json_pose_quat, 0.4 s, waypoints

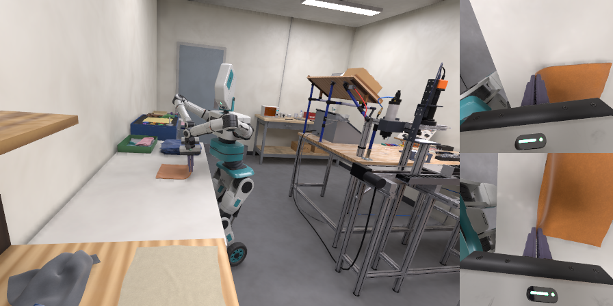R 298 -75 880, -3 12 -99, 93 -36 -7, 4. L 387 144 888, -11 -8 -99, 93 -35 -8, 3. Base. Camera 953 1465 1455, -52 -80 -29, -85 52 9
{"right": {"position": [0.298, -0.075, 0.880], "rotation": [0.057, -0.823, -0.564, -0.021], "gripper": 0.004}, "left": {"position": [0.387, 0.144, 0.888], "rotation": [0.001, -0.818, -0.571, 0.068], "gripper": 0.003}, "base": [0.000, 0.000, 0.000]}

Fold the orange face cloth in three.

{"right": {"position": [0.328, -0.089, 0.887], "rotation": [0.060, -0.824, -0.563, -0.018], "gripper": 0.000}, "left": {"position": [0.426, 0.128, 0.899], "rotation": [0.034, -0.816, -0.571, 0.087], "gripper": 0.000}}
